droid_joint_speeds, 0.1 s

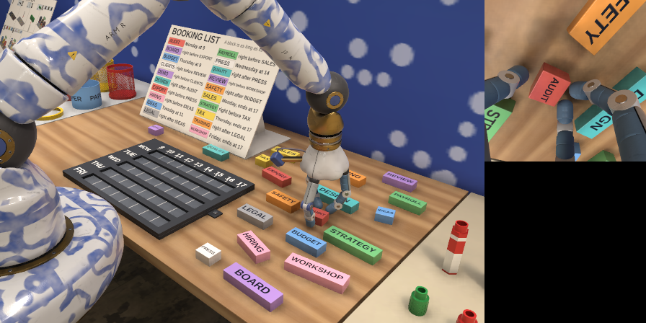R joints 15 49 -9 88 17 39 -41, 578 -189 23, 12 1 -99, 99 12 12, 35, tips 0 -49 147, 12 7 146, -12 7 146. Torso joints 505. Base. Camera -114 -608 514, 66 61 -44, 68 -73 1

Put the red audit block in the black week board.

[0.00, 0.00, 0.00, 0.00, 0.00, 0.00, 0.00, 0.80, 0.000, 0.051, 0.000, 0.000, 0.000, 0.000, 0.000, 0.000, 0.000, 0.000, 0.000, 0.000, 0.00]
